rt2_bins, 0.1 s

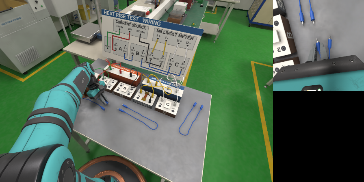R 488 110 827, -10 -40 -91, -97 25 0, 12. Camera 67 -167 1484, 64 13 -76, 21 -98 2

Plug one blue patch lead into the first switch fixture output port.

0 131 128 142 146 123 122 255
